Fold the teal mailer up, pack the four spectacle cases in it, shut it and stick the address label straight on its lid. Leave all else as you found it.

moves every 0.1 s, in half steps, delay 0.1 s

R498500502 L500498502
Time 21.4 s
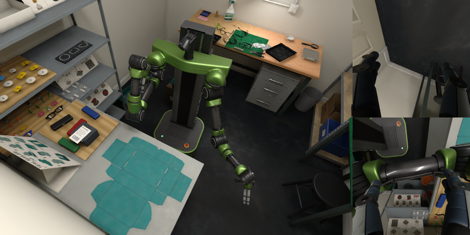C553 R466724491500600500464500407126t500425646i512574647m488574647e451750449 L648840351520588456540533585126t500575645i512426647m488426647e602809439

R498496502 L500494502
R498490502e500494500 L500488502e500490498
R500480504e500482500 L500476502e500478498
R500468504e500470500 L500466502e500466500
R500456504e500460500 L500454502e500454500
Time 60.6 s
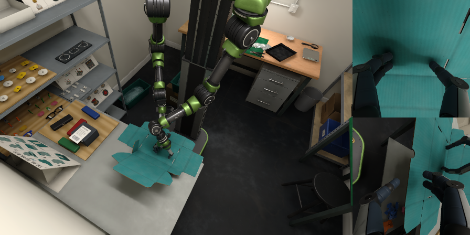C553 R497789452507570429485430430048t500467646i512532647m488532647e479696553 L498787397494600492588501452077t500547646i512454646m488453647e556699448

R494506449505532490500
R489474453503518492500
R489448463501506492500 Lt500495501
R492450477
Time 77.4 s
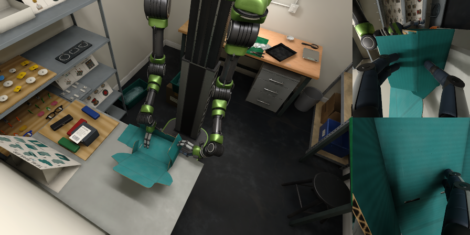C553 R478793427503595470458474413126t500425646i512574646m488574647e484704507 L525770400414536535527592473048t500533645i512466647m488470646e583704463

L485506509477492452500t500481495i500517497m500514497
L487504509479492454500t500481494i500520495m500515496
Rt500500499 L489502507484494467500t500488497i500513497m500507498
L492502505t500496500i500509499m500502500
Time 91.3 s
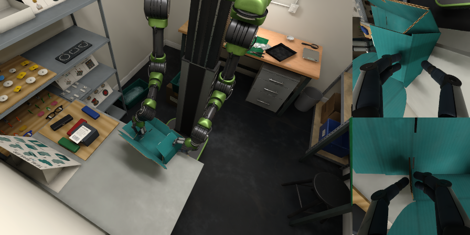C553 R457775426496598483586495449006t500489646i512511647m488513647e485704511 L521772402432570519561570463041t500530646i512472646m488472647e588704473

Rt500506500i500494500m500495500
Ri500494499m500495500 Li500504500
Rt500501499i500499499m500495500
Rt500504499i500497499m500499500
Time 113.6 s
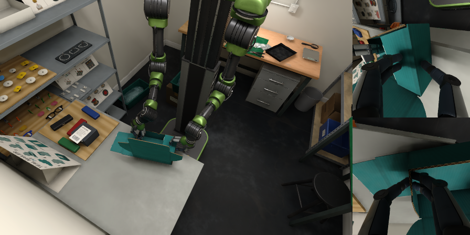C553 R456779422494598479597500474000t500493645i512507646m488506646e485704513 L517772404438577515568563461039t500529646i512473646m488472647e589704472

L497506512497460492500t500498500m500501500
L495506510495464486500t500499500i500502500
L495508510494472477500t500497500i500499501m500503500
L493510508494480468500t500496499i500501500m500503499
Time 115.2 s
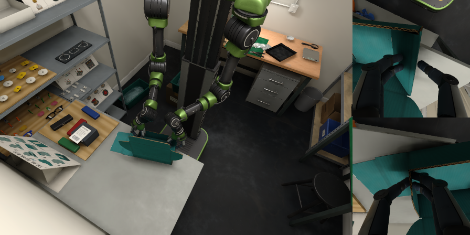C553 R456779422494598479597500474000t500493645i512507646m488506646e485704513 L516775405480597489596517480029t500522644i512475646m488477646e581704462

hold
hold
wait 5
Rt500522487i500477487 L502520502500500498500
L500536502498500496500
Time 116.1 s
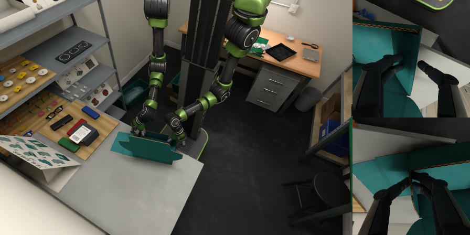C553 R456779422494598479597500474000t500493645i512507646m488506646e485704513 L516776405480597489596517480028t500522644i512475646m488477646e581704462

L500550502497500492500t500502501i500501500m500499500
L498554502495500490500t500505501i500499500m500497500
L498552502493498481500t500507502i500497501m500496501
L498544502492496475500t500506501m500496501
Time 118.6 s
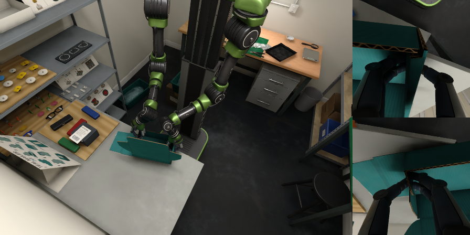C553 R456779422494598479597500474000t500492645i512505646m488507646e485704513 L516787405495598483598502481008t500510642i512484643m488484644e573704458

hold
hold
Lt500481491i500510497m500512496
Li500510497
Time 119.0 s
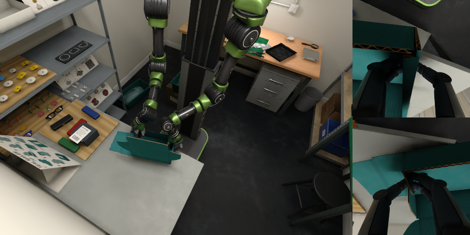C553 R456779422494598479597500474000t500492645i512504645m488507646e485704513 L516788405495598483598502481004t500508642i512487643m488486644e573704458

L496498502m500512496
L496500502t500481490i500511497m500513495
L496504502m500514495
L496506500
Rt500523488i500481489 L498508500
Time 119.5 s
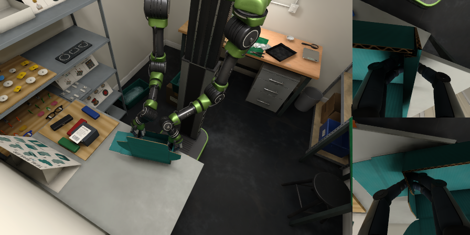C553 R456779422494598479597500474000t500492645i512504645m488507646e485704513 L516788405495598483598502481003t500507643i512487644m488487644e572703458

L498510500
hold
hold
hold
L498502502
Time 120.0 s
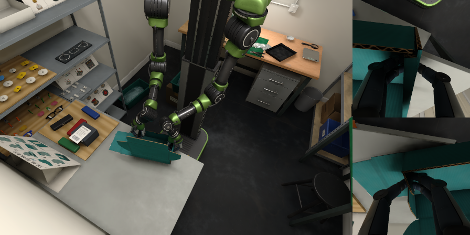C553 R456779422494598479597500474000t500492645i512504645m488507646e485704513 L516788405494598483598502481003t500507643i512487644m488487644e572703457

R502500502500504500500 L500496500
R513500513500510500500 L504496494500508500500
R524500524500518500500 L509496489500518500500
R538500535500526500500 L515496483498526500500
R543500539500530500500 L517498483498528500500
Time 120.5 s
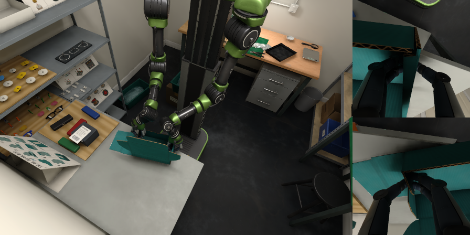C553 R458779424493598480595500469000t500492645i512504645m488507646e485704514 L517788404494599484597502476003t500507643i512487644m488486645e574704458

R547500541500532500500 L519498483498530500500
R549500540500532500500 L519498481500530500500
R551500538500530498500 L518498479500530500500
R552500534500530498500 L517498481500528500500m500515493
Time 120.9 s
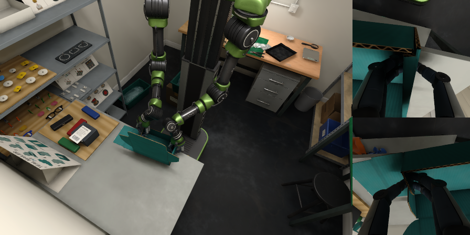C553 R465779430490598481589500454000t500492645i512504645m488507646e485704517 L520788401491599485592502461003t500507643i512487644m488486645e577704460

R538500525 L513498487498522500500
hold
R512500507500506500500
hold
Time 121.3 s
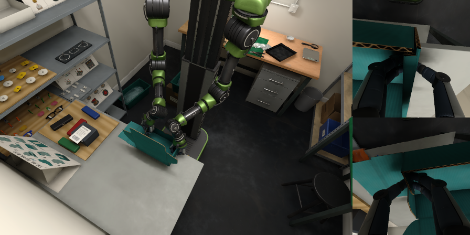C553 R470779434488598482584500445000t500492645i512504645m488507646e485704518 L521788399490599486587502451003t500507643i512486644m488486645e579704461

hold
hold
Lt500486493i500508497m500511495
Lt500495498i500503499m500504499
Lt500501500i500499500m500499500
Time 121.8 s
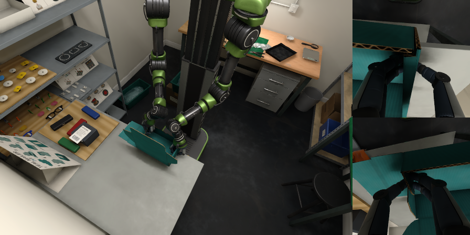C553 R470779434488598482583500445000t500492645i512504645m488507646e485704518 L521788399490598486587502450005t500508643i512486644m488486645e579704461

L500498502t500502500i500498500m500498500
Lt500503500i500497500m500497500
Lt500503500i500496500m500496500
Lt500516501i500489501m500489501
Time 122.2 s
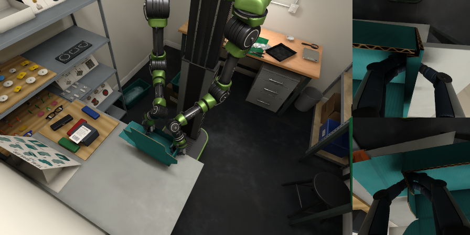C553 R470779434488598482583500445000t500492645i512504645m488507646e485704518 L521787399490598486587502450013t500512644i512482645m488482645e579704461

Rt500524486i500482490 Lt500519501i500491501m500491501
Lt500513501i500493501
Lt500505501i500496502
L500496502502500502500i500496502
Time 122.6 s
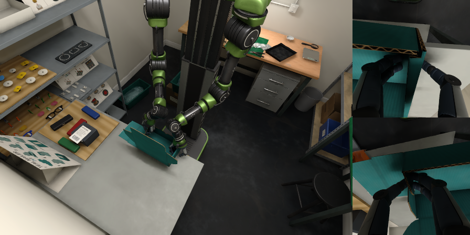C553 R470779434488598482583500445000t500492645i512504645m488507646e485704518 L521787399490598486587502450035t500528645i512476645m488475646e579704461

L499472510509502513500i500496502m500499501
L499444518517504521500t500497500i500500501m500502501
L499410516520506527500t500496499i500504499m500502500
L501388512520506527500t500491497i500509497m500507498
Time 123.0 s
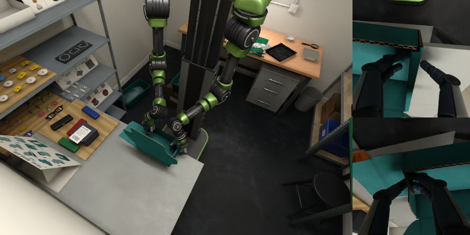C553 R470779434488598482583500445000t500492645i512504645m488507646e485704518 L521781401482598493586512450034t500526645i512474647m488475647e584704464

L500394506518506527500t500499500i500502500m500502500
L498414506520506529500t500494499i500505499m500506499
R500500502 L489442507522506536500t500487496i500510497m500511497
L485466511523506540500t500483494i500513496m500513496
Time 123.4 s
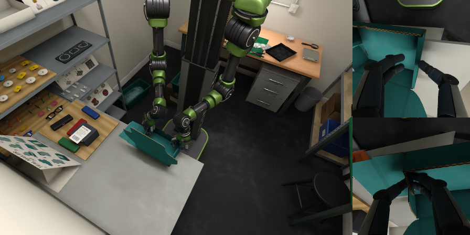C553 R470779434488598482583500445000t500492645i512505645m488507646e485704517 L520766402466594504580531449019t500518643i512482645m488482645e587704468

L483478513523506542500t500482492i500515495m500515495
L483486513523508542500t500506504i500496503m500496503
L483488513523508544500t500508506i500496504m500496504
L485490511521506542500t500508507i500496504m500496504
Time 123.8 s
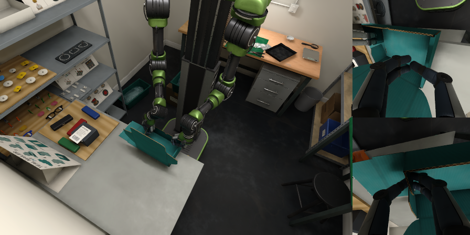C553 R470779434488598482583500444000t500492645i512505645m488507646e485704518 L516763404444581519567557453009t500513644i512486646m488487646e588704470

L489492509516504531500t500501503i500501502
L494494506t500496499i500504499m500504499
Lt500499500i500502500m500501500
Lt500494498i500504499m500504499
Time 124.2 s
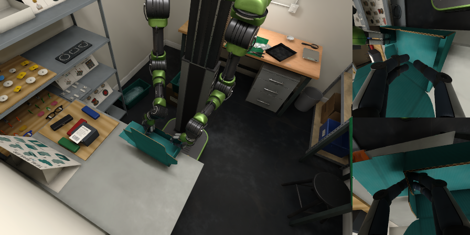C553 R470779434488598482583500444000t500492645i512505645m488507646e485704518 L515762405437574524560566455005t500512645i512489646m488489646e588704471

Lt500499501i500502501m500502501
Lt500497501i500504501m500504501
Lt500498501i500504501m500503501
Lt500496500i500505500m500505500
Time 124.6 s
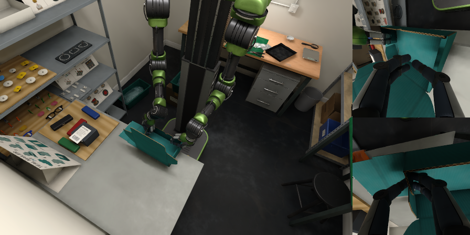C553 R470779434488598482583500444000t500492645i512505645m488507646e485704518 L515762405437573524560567455000t500509645i512492647m488492647e588704471

Lt500494497i500506497m500506497
Lt500485492i500512494m500513494
Lt500477486i500518490m500518490
Lt500478487i500518491m500518491
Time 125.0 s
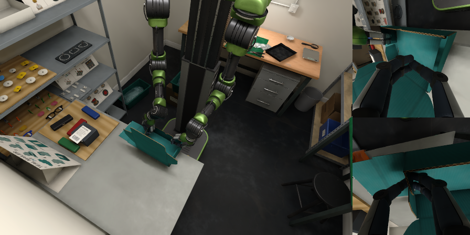C553 R470779434488598482583500444000t500492645i512505645m488507646e485704518 L515762405437573524560567455000t500501642i512498645m488498645e588704471

hold
Lt500482489i500516492
L500502502
L500522502
L500542502
L502550502
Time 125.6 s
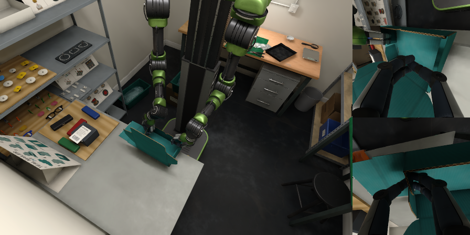C553 R470779434488598482583500444000t500492645i512505645m488507646e485704518 L515764405437573524560567455000t500501642i512499645m488499645e588704471

L502546502
L502538502
L502532502
L502526502
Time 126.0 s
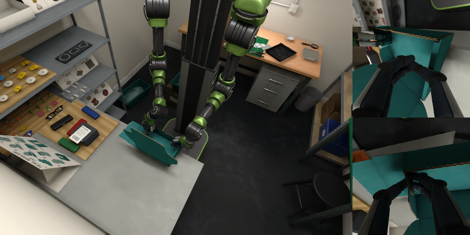C553 R470779434488598482583500444000t500492645i512505645m488507646e485704517 L515770405437573524560567455000t500498641i512499645m488499645e587704470

Li500516491
Rt500524487i500482491m500481490 Lt500487492i500515492
Lt500489493m500515493
Lt500490494i500514493m500514493
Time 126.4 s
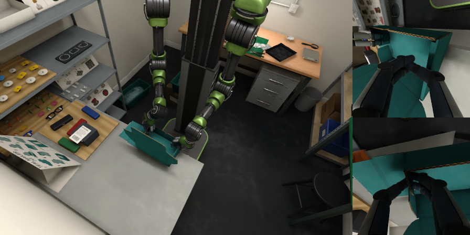C553 R470779434488598482583500444000t500492645i512505646m488507646e485704517 L515771405437575523561565454000t500495640i512499645m488499645e587704470

Lt500493496i500511495m500512495
Lt500495497i500510495m500510495
Lt500497498i500509496m500509496
Lt500498499i500508497m500508497
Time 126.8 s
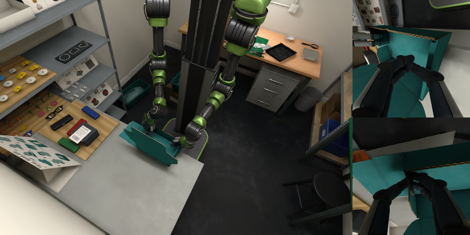C553 R470779434488598482583500445000t500492645i512505646m488507646e485704518 L515771405438575523561565454000t500495641i512497646m488497646e587704470

Lt500497498i500509496m500509496
Lt500499500i500508497m500508497
L498496504t500501501i500506498m500506498
L498456504t500503501i500505498m500505498
L494434504500500498500t500507503i500501500m500501500
L488432501493498489500t500504501i500501499m500501499
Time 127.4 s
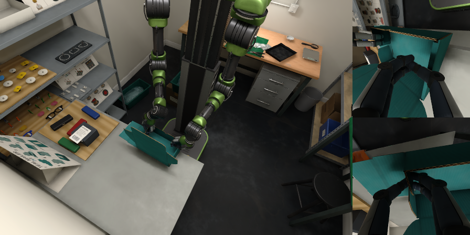C553 R470779434488598482583500444000t500492645i512505646m488507646e485704518 L515765405438575523561565455000t500499643i512498646m488498646e587704470

L482456503486496477500t500498499i500505498m500505498
L474480500480494469500t500497498i500506497m500505497
L470496498476494464500t500493497i500509496m500508496
L468504496475492462500t500494497i500507496m500507496
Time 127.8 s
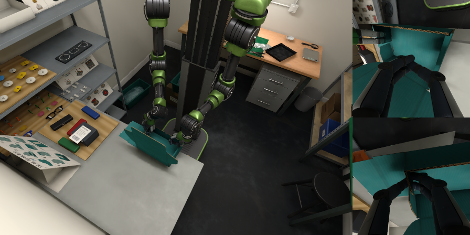C553 R470779434488598482583500444000t500492645i512505646m488507646e485704518 L511762404451586513572549451000t500499642i512499646m488499645e587704468

L468512498474494464500t500494497i500507496m500507496
L470524498476494468500t500497498i500505497m500505497
L474550498482496475500t500495498i500507497m500507497
L482584499t500492496i500509496m500509496
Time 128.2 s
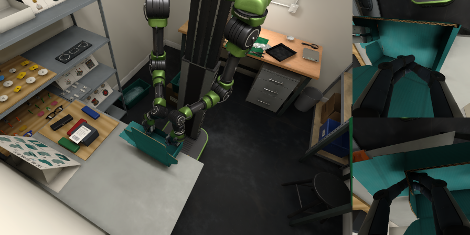C553 R470779434488598482583500444000t500492645i512505646m488507646e485704518 L507767403466594501580530448000t500499642i512499645m488499645e582704463

R500498502497498492500t500512495i500490496m500490496 L486608497t500491495i500510495m500510495
R498496502491496479500t500499500i500499500m500499500 L492616499t500497499i500505498m500504498
R496494502486492467500t500499500i500501500m500501500 L496606500t500498499i500504498
R494492502483490459500t500498500i500503500m500503500 L500590502
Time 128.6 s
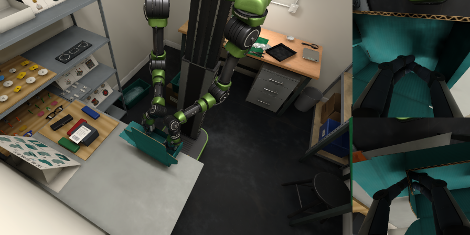C553 R470778434499597478584488447001t500489645i512507647m488508646e485704520 L505785403468595500581528448000t500499642i512499646m488499646e578704460

R494490502479488454500t500501499i500500499m500501499 L500566502t500499500i500503498m500503498
R494488502479488454500t500500499i500501499m500502499 Lt500497499i500505498m500505498
R492490501479488454500t500493500i500509500m500508501 L506528502t500489494i500511496m500512494
R492490499479488454500t500485500i500516500m500512501 Lt500485491i500514495m500515492
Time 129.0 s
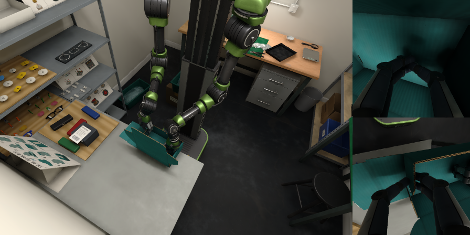C553 R470777434522592469582465454006t500487645i512509646m488511645e487703526 L504788403467594499581528448000t500498642i512500643m488499646e576704458

R492492497479488454500t500489500i500511500m500508501 Lt500487492i500512495m500514492
R492492497479490454500t500485499i500511500m500510500 Lt500488493i500512496m500513493
R492492497481490455500t500492499m500507500 Lt500487491i500513495m500514492
R494492498481490455500t500493500i500508500m500509500 Lt500485490i500515495m500516491
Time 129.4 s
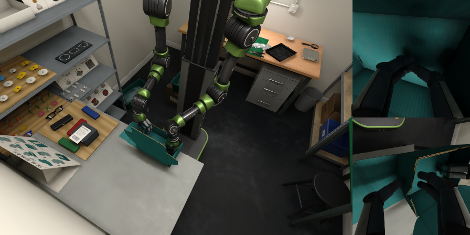C553 R469775434549578461571438465037t500470645i512525646m488524646e490703526 L504788403467594500581528448000t500497641i512499642m488500645e576704458

R507492492483490459500i500507501m500508501
R527492484488492467500t500498501m500506500
R554494480494494475500m500503500
R579496484499496484500i500501500
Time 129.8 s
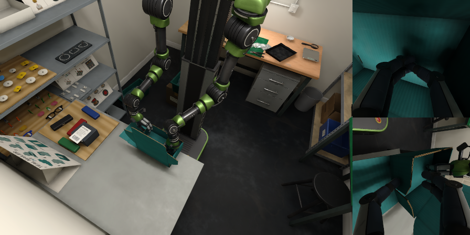C553 R472774432562566458560425472046t500467645i512530647m488530647e490704523 L504788403467594500581528448000t500496641i512500642m488500645e576704458

R588498496503498492500
R582500510
R541496511t500501500
R484490497t500502500
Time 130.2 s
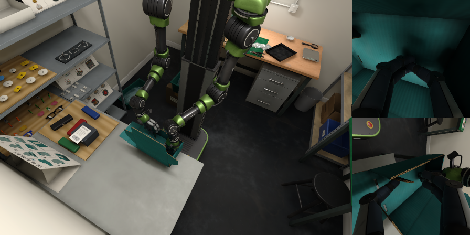C553 R484774433565565459558424472046t500467646i512530647m488530647e490703528 L504788403467594500581528448000t500496641i512499642m488500645e576704458

R435472485498500500500 Li500515494
R409452490496500500500t500502500
R416446498496500502500
R446460504
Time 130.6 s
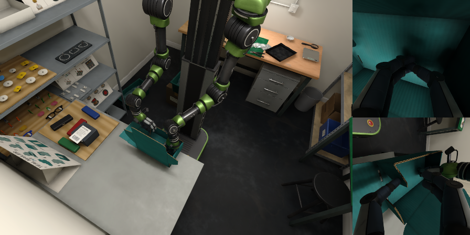C553 R472767432565564458558423474044t500469646i512530647m488530647e490704524 L504788403467594500581528448000t500496641i512500642m488500645e576704458

Li500515495
hold
hold
hold
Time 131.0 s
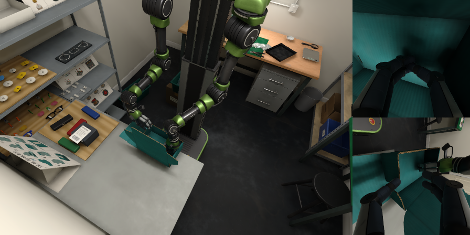C553 R470765433564564458559423474044t500469646i512530647m488530647e490704523 L504788403467594500581528448000t500496641i512499642m488500645e576704458

hold
hold
R500500496
R500502494
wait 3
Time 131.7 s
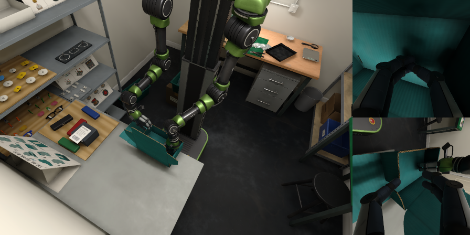C553 R470765432564564458559423474044t500469646i512530647m488530647e490704523 L504788403467594500581528448000t500496641i512499642m488500645e576704458

hold
R468512528496500498500t500501500i500499500m500499500
R434526559490500497500m500499500
R406536586486500495500t500504499i500496499m500497499
R395540595484500497500t500508498i500494499m500495499
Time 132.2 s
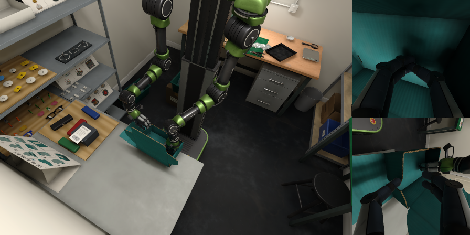C553 R464768437565562456558422476043t500470646i512530647m488530647e492704523 L504788403467594500581528448000t500496641i512499642m488500645e576704458

R391540599484500497500t500502500i500498500m500499500
R391542599486500497500t500504500i500496500m500497500
R391542599486500497500t500499500i500499500m500500501
R395546595486500495500t500499500i500499500m500499500
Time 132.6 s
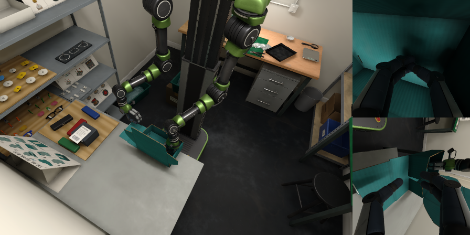C553 R447774453567556451556419483034t500475645i512525646m488526646e491704518 L504788403467594500581528448000t500496641i512499642m488500645e576704458

R415562570485498491500i500501500
R443578538485496485500t500499501
R486574501487496485500
R520552475493496487500
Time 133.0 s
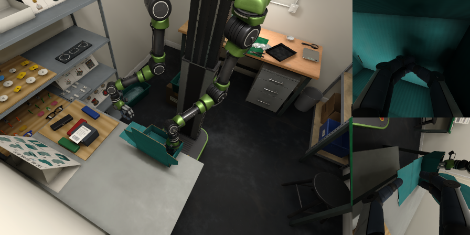C553 R435783463570547447551414491035t500473645i512525646m488526646e477704513 L504788403467594500581528448000t500496641i512499642m488500645e576704458

R541510465496498494500
R547470465 Li500515495
R540428471497498492500
R534398476493496481500
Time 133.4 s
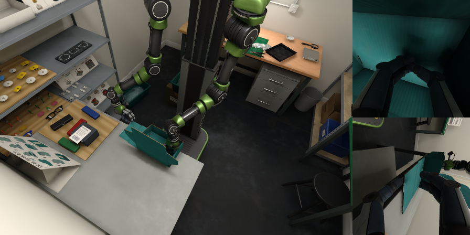C553 R440785459573543447547412494036t500473646i512526646m488526646e480704513 L504788403467594500581528448000t500496641i512499642m488500645e576704458

R532382476490494469500
R538378473489494463500
R553384466487492459500
R567394457485492459500t500501499
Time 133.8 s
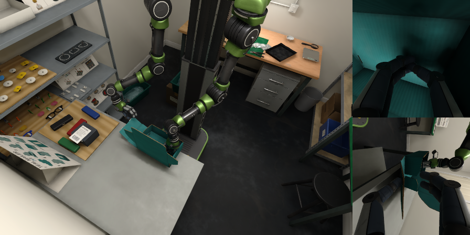C553 R446767455579529446534406499036t500472646i512526646m488526646e483704514 L504788403467594500581528448000t500496641i512500642m488500645e576704458

R578410443485492459500
R585424432485494459500t500502499
R592446424485494459500
R592470424487494459500t500499500i500502500m500502500
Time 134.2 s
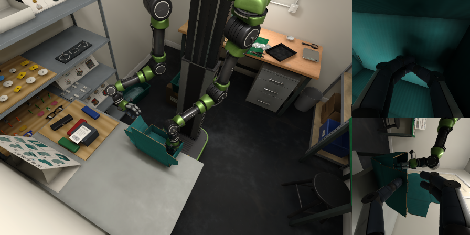C553 R457752446585507448513401508036t500473645i512526646m488526646e484704515 L504788403467594500581528448000t500496641i512499642m488500645e576704458

R566516443490496469500
R533562462t500495500i500504500m500504500
R503598480497500492500
R491610489t500495500
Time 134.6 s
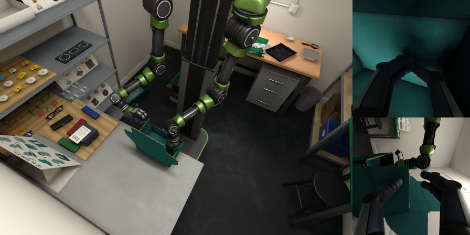C553 R467754438586490451497401514040t500471645i512529646m488529646e479704511 L504788403467594500581528448000t500496641i512499642m488500645e576704458

R490584495t500496501
R494548498
R500520498
hold
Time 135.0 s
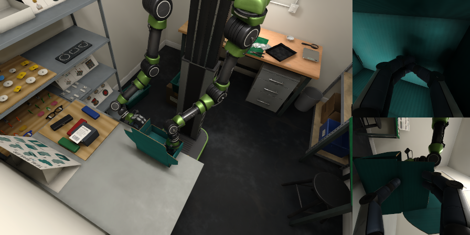C553 R465767437586489451496401515045t500467646i512530646m488530646e472703506 L504788403467594500581528448000t500496641i512500642m488500645e576704458

hold
hold
R499500486507502515500i500501500m500501500
R498500476514504529500t500498500i500502500m500502500
